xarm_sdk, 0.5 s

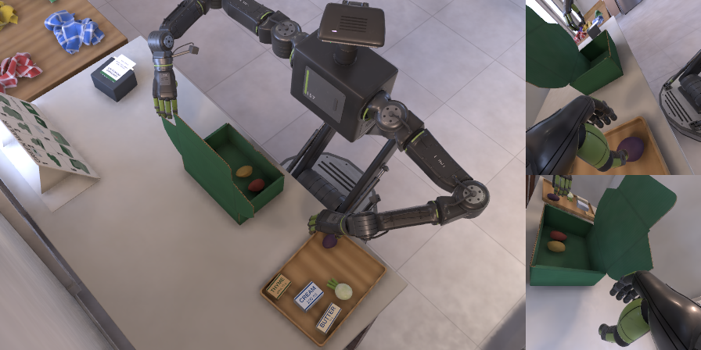R 413 -370 953, 6 6 -100, 62 78 8, 51, tips 15 14 124, 21 80 125, 4 80 125, -13 81 122, -28 82 110. L 332 267 856, 0 0 -100, -20 98 -1, 52, tips 15 -13 124, 21 -80 126, 4 -81 126, -13 -81 122, -27 -83 109. Base. Camera 1019 652 2506, -36 -35 -87, -72 70 1
right.set_servo_cartesian([412.6, -369.9, 952.6, 175.2, 0.2, 141.3])
right.set_gripper_position(453)
right.move_thumb(14.7, 13.6, 124.3)
right.move_index(21.1, 79.8, 124.9)
right.move_middle(3.9, 79.8, 125.0)
right.move_ring(-12.9, 80.9, 121.7)
right.move_little(-27.6, 82.2, 109.5)
left.set_servo_cartesian([332.3, 266.6, 856.0, -179.7, 0.2, -168.3])
left.set_gripper_position(465)
left.move_thumb(14.9, -13.1, 124.3)
left.move_index(21.1, -80.3, 125.6)
left.move_middle(3.8, -80.9, 125.7)
left.move_ring(-12.5, -81.2, 121.5)
left.move_little(-27.4, -83.1, 109.4)
base.move(0.0, 0.0, 0.0)

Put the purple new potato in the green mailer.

right.set_servo_cartesian([412.8, -369.7, 952.6, 175.2, 0.2, 141.3])
right.set_gripper_position(456)
right.move_thumb(14.8, 13.7, 124.3)
right.move_index(21.1, 79.4, 124.9)
right.move_middle(3.9, 79.2, 125.0)
right.move_ring(-12.8, 81.1, 121.7)
right.move_little(-27.6, 82.1, 109.5)
left.set_servo_cartesian([330.8, 285.1, 804.6, -180.2, -0.1, -167.6])
left.set_gripper_position(466)
left.move_thumb(14.9, -13.2, 124.3)
left.move_middle(3.9, -80.3, 125.7)
left.move_ring(-12.5, -81.4, 121.6)
base.move(-0.2, -0.1, 0.0)
